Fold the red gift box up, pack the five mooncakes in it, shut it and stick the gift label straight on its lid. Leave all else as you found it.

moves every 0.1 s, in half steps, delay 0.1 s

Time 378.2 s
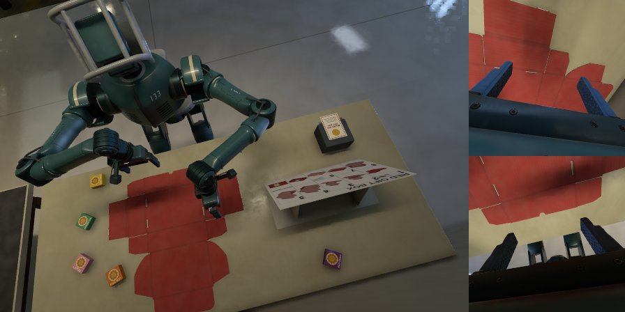C568 R400689313500600500401500486096e328656305 L465704284503598483522483404099e509668350

R440532414495580491468e427502521 L499526482505458507500
R440534409493586492500e436518516 L501530480503454505500
R438534407493586492500e445522515 L501532480503452505500
R437532406493586492500e452520515 L498530480505452507500
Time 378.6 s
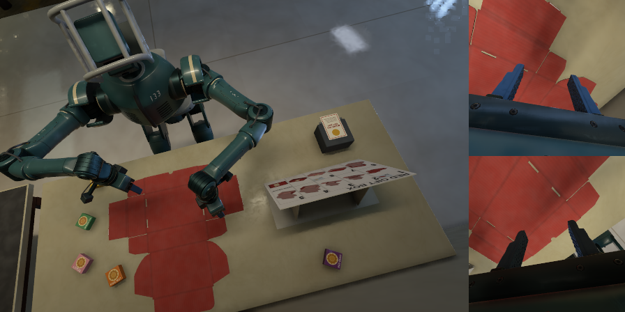C568 R386697292505600494415507552055e309657310 L465711279503599488556488418070e506671346

R435526405492586491515 L498530480505452507500
R438526407493586492500 L498530480504452508500
R446532416498584493500 L498530480504452508500
R464540430501586493500 L497532478505452507500
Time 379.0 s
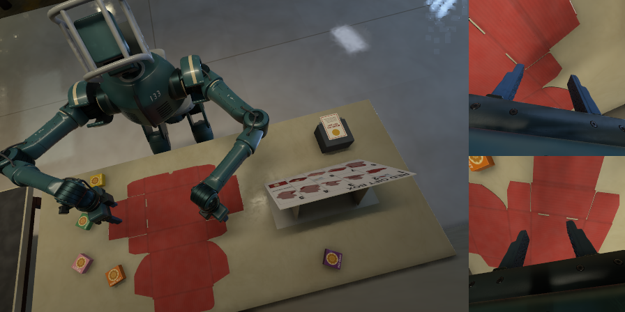C568 R374702273505599487458514590064e304660312 L465717276502600492580494441070e503673343

R485546448505586494500 L499532476505452507500
R503550461509586492500 L499530476505450507500
R512554469509586492500e533514481 L499528479505450507500
R516554470512586492500 L498530480504452508500
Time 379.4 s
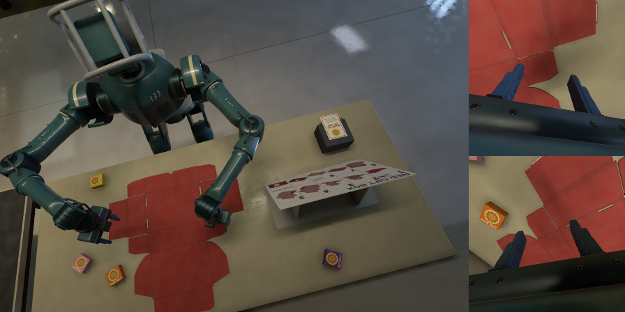C568 R369714260502599490531509594070e309665309 L464725270498600497598502480070e498677338

R521552468512586492500 L501532480502452507500
R523556467512586492500 L499540482503458505500
R521556468512584492500 L500552487505468504500
R517564472509576492500 L499552492500482503500
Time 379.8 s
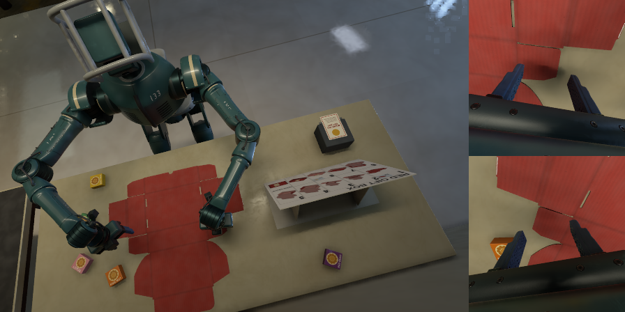C568 R373725253503600497578499562070e316669305 L464731266494600499599506511070e495680337

R513574480507560495500 L500538497499494502500
R506568487504538498500 L500526500
R501546493501514498500 L500520500
R498524499 L500512500
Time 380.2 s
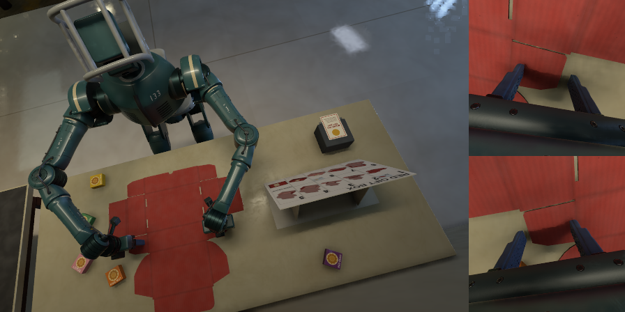C568 R376740249507600502598493520070e322677303 L464741265492600499598508519070e494685337

R498516499
hold
L500512500502500501500
hold
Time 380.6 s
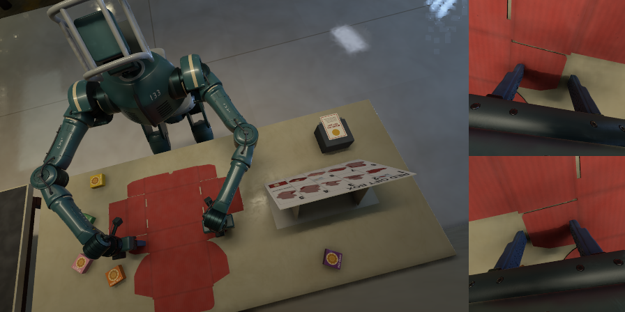C568 R376741248506600501598494519069e322678303 L464741265493600498598507519070e494685336

R506514499 L491510495
R517514501 L478508493
R526512500 L467508489
R532512502 L467508489
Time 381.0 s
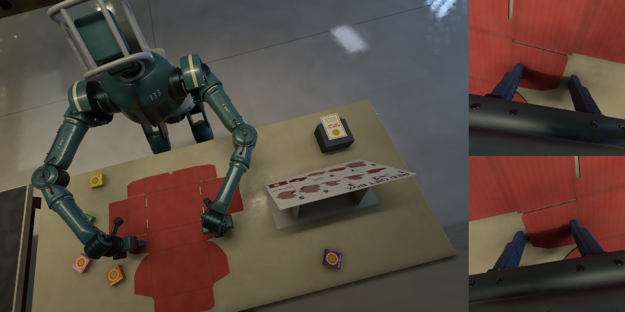C568 R376741248504600501598496518072e324678303 L462741265495600499598506520072e491685335

R529510502 L477508494
R523508503502496491500
R523508503502496491507 L484506498
R522506502
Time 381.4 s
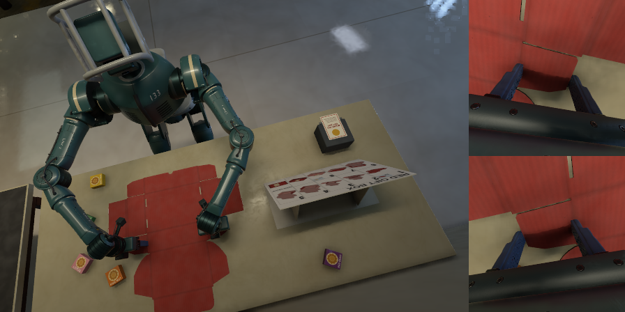C568 R378741248504600501598496517073e325678302 L460741264496600499598505520073e490685334

R522504502500496490500 L484504498
R520502501 L486502499498502509500
R520498501501496486500 L486496499497502513500
R521490499502496481500 L486490499496502518500
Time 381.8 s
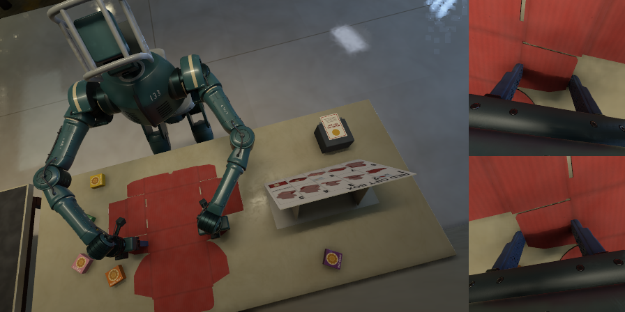C568 R378741248505600501598495517073e325678302 L460741264494600498598506520073e491685334

R520480501504496475500 L483480499497502523500
R520468503504496470500 L480468499495502529507
R522462505505498468500 L476462499494502531500
R525462507505498471500 L473462496495504529500
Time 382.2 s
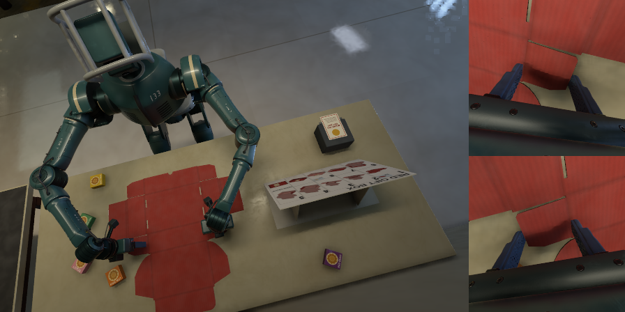C568 R379736247520598503596480518073e321678303 L461736264480598496596521520074e495685337

R528464507504496475500 L469464494494504526500
R531466509503496480500 L467466494495502522500
R534470509504498482500 L465470493496502518500
R534478509503498487500 L464478494497504513500
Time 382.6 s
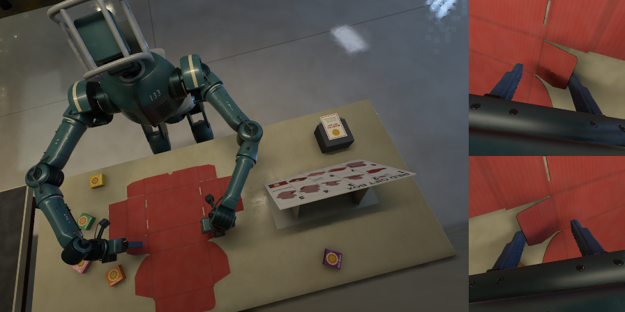C568 R381728248532595506593468517072e318677304 L458727264468594493592533519073e497684339

R516486505 L482486496
R486494499501498496500 L516496502499502504500
R463512496501498498500 L539516508
R455532495500498503500 L544534512501500498500
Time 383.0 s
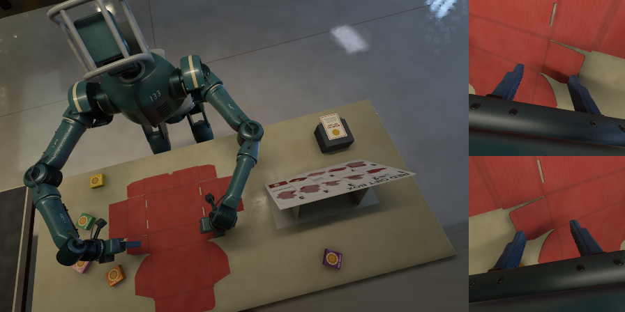C568 R379726248535593507592464518070e315677305 L460726264465593493591536518070e499683340

R471550498499500504500 L528550507501502496500
R488560498499500504500 L508560499501502496500
R499546502 L498546499501500496500
R502520501499500502500 L497520500
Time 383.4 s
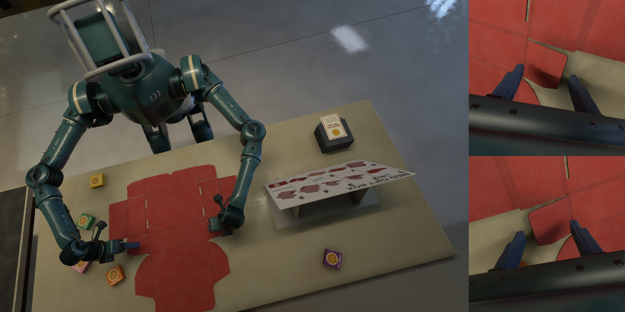C568 R375736247533594507593467518070e314681305 L464736265467594494592534518070e500687341

R500502500
hold
hold
R508500499 L497502498499500502500
R520502501500500497500 L491504495
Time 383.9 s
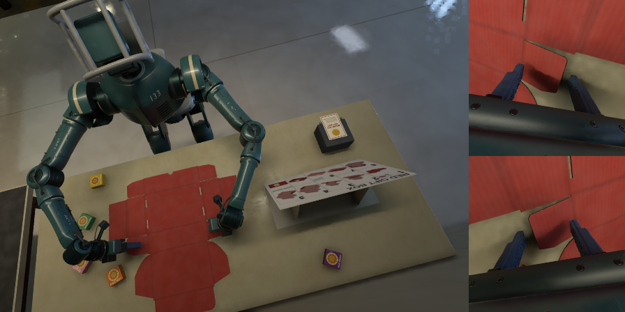C568 R375737247532594506593467518070e314682305 L463737265468594494593533518070e500688341

R523498500502500491500 L487500494499500507500
R516488500504500485500 L485488496499500514500
R512480502504500482500 L488480498496498518500
R508476503504500482500 L494476501496498518500
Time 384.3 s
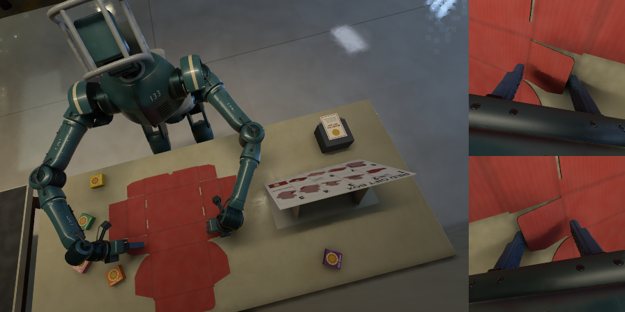C568 R379736247538592508590461518070e315683305 L461736264462592493591538518070e499689341

R506478502502500484500 L494480501498500516500
R506486499502500488486 L496486499497500513486
R506492499502500488500 L494492498497500510500
R510498503502500488471e493502502 L491496498498500512472
